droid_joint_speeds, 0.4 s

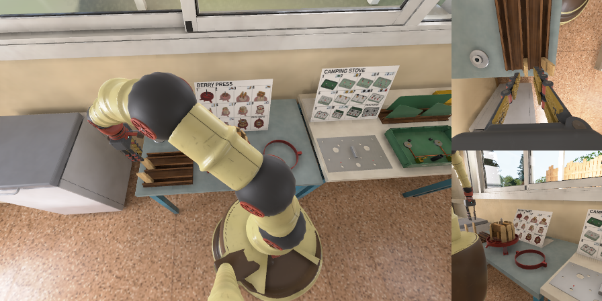R joints -38 24 28 77 0 50 -34, 540 396 956, 0 0 -100, -95 31 0, 32. Torso joints 234. Base. Camera 37 172 1706, 44 -18 -88, -38 -93 1

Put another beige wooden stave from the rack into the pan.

[0.00, 0.07, 0.04, -0.01, 0.00, -0.10, 0.00, 0.76, 0.000, 0.000, 0.000, 0.000]
